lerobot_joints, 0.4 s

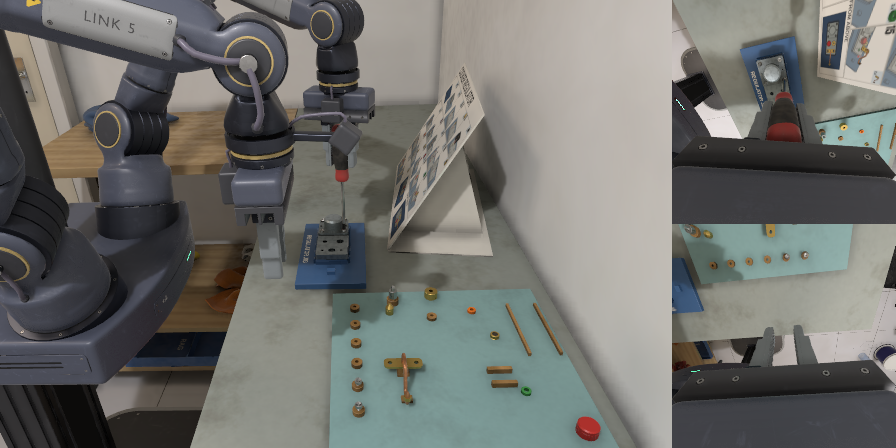R joints -6 9 -6 101 -20 71 6, 406 -276 1047, 0 0 -100, 1 -100 0, 24. L joints -24 32 1 86 -20 72 105, 476 73 1033, 0 0 -100, 95 -30 0, 29. Torso joints 505. Base. Camera 498 -761 1350, -4 88 -47, 100 2 -4
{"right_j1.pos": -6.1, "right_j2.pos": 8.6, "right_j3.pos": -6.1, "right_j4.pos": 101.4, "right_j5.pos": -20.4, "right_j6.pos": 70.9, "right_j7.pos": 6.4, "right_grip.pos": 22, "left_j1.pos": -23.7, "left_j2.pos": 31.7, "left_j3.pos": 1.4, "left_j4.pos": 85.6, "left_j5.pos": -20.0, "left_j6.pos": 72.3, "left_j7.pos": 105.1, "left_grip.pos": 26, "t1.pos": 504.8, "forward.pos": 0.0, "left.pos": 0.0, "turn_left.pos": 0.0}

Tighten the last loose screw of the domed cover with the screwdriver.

{"right_j1.pos": -6.1, "right_j2.pos": 8.6, "right_j3.pos": -6.1, "right_j4.pos": 101.4, "right_j5.pos": -20.4, "right_j6.pos": 70.8, "right_j7.pos": 6.4, "right_grip.pos": 22, "left_j1.pos": -19.3, "left_j2.pos": 31.8, "left_j3.pos": 7.6, "left_j4.pos": 86.0, "left_j5.pos": -23.1, "left_j6.pos": 72.8, "left_j7.pos": 84.0, "left_grip.pos": 1, "t1.pos": 505.1, "forward.pos": 0.0, "left.pos": 0.0, "turn_left.pos": 0.0}
